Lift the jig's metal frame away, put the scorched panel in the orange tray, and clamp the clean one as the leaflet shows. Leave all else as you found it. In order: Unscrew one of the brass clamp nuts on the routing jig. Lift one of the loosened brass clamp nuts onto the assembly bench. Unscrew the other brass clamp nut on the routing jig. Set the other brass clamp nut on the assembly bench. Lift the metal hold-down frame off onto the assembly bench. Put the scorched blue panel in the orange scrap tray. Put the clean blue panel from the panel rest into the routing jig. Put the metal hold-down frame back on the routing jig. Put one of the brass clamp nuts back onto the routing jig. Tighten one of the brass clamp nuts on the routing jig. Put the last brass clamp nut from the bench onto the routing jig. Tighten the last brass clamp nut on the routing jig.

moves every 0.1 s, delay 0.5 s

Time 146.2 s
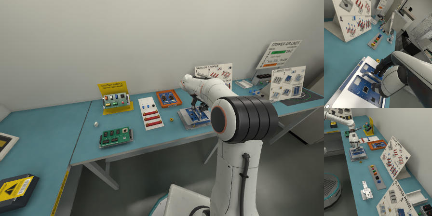C542 R568642403500600500597500524035t521538677i533594678m509595678r486558587l469556579e542545292 E518542

R517478503500484500500t500499500i500501500r500501502
R520489503500482501500
R520496503500481501500i500502500m500501500
R520499502501481500500
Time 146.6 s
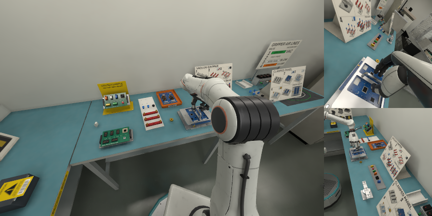C542 R568637403500600500597500525036t521537677i534595678m509595678r486556592l469556584e543544290 E518542

R520498502502481500500t500499500m500502500
R520499502501482500500
R521499503501481500500t500498500i500501500
R520500503501481500500
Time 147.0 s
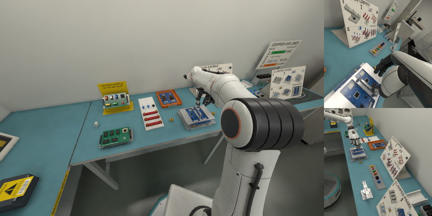C542 R576629405499600498588501547038t521537677i534596678m509596678r486557594l470556584e546541285 E518542

R520499503501482501500i500502500m500501500
R520499503501482501500i500501500
R521500503501481501500t500499500i500501500m500501500
R521502504502481500500
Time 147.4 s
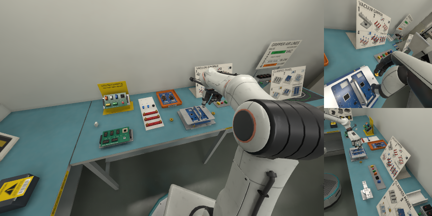C542 R584629406500600498571501571040t521536677i534597678m509598678r486557594l470556584e550539281 E518542

R521505504502482500500
R520515503501482501500
R520524503501481501500
R520533503501481501500
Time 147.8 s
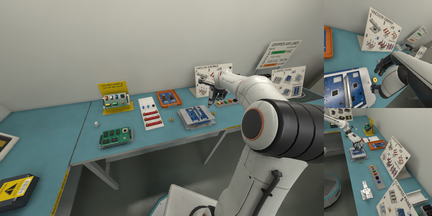C542 R593629408500600498547502588043t521535677i534599678m509599678r486557594l470556584e555540282 E518542

R519536503501483501500
R514533502501488501500
R508526500501492501500
R504517499501496501500
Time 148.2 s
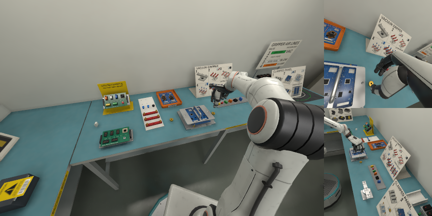C542 R602634410501600498520501598044t521534677i534599678m509599678r486557594l470556584e562544287 E518542

R502511499501498500500
R501506499500499500500
R500502499
hold
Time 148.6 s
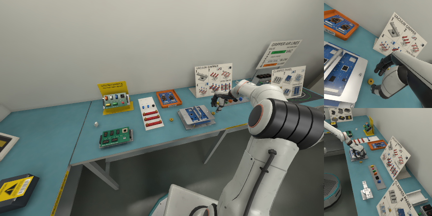C542 R610648412501600499497501600044t521534677i534599678m509599678r486557594l470556584e570550294 E518542

hold
hold
hold
R499499499
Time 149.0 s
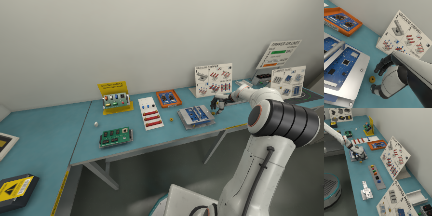C542 R611653412500600499493501600044t521534677i534599678m509599678r486557594l470556584e571552295 E518542

hold
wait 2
R498509502
R497518504
R497520502
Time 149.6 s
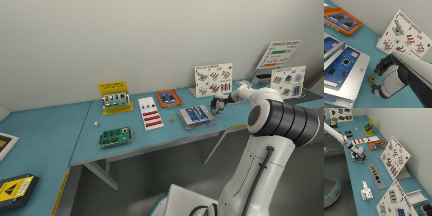C542 R610653412500600499494501600044t521534677i534599678m509599678r486557594l470556584e571552295 E518542

R499515499
R500508498
hold
Rm500501500
Rt500503500i500497500m500497500
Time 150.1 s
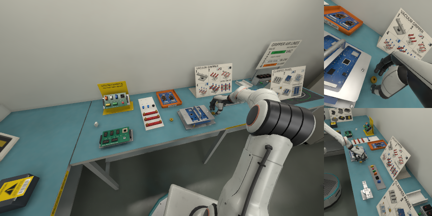C542 R610658413500600499494501600044t521534677i534599678m509599678r486557594l470556584e572554297 E518542

Rt500505500i500495500m500495500
Ri500495500
Rt500505500i500495500m500495500
Rt500505500i500495500m500495500
Rt500505500i500495500m500495500
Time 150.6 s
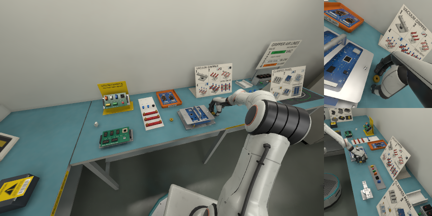C542 R610661413500600499494501600043t521534677i534599678m509599678r486557594l470556584e572554298 E518542

Rt500506500i500494500m500494500
Rt500506500i500494500m500494500
Rt500507500i500494500m500494500
R499499500t500503499i500494499m500499499
